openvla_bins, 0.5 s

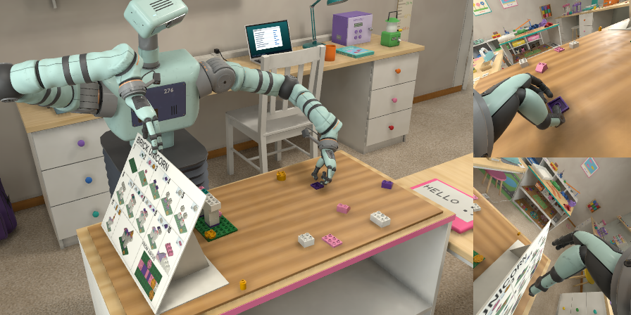R -205 -38 1133, 5 90 43, 47 35 -81, 81, tips 13 -10 103, 18 89 104, 3 89 105. L 267 83 1541, -42 88 20, -41 -38 83, 11, tips 15 -23 90, 15 -56 91, 5 -36 62. Base. Camera 797, -4 -89 -45

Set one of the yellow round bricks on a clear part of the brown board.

128 128 128 128 128 128 255 128 128 128 128 128 128 128 128 128 126 127 126 97 102 187 34 128 128 128 128 128 128 128 128 128 128 128 128
